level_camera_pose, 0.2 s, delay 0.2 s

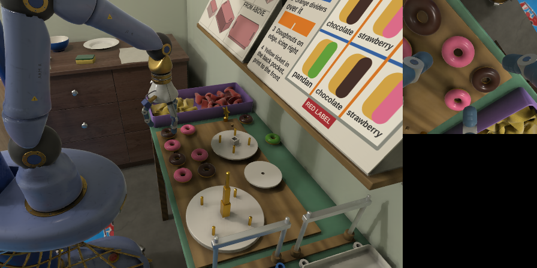R -117 508 763, 0 100 -1, -57 1 82, 81, tips 0 -52 147, 40 23 147, -40 23 147. Base. Camera 619, 0 59 81, 100 0 0
R471627441500600499443501582081t500500500i500500500m500500500 B500500500

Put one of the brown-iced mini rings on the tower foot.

R469635455500600500428500570065t500506499i494496499m506496499
